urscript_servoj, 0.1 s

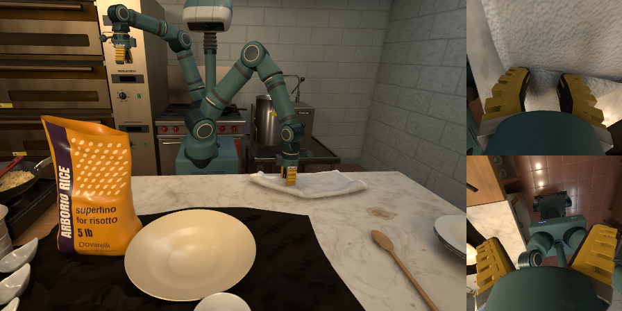R joints -44 19 6 77 -15 99 49, 391 48 448, 0 0 -100, 0 -100 0, 87. L joints 23 -37 -117 121 -31 32 59, -298 380 24, 0 0 -100, -4 100 0, 40. Torso joints 128. Camera 5 1302 490, -8 -93 -36, -100 8 2
servoj([-0.7594, 0.3333, 0.1048, 1.3396, -0.2625, 1.7364, 0.8545]) # right
rq_move(1) # right
servoj([0.3988, -0.6524, -2.0367, 2.1116, -0.5442, 0.5603, 1.0308]) # left
rq_move(139) # left
set_torso([0.128])

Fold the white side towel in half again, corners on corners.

servoj([-0.7605, 0.3348, 0.1051, 1.3371, -0.2628, 1.7380, 0.8554]) # right
servoj([0.3896, -0.6522, -2.0465, 2.1206, -0.5503, 0.5460, 1.0390]) # left
rq_move(168) # left
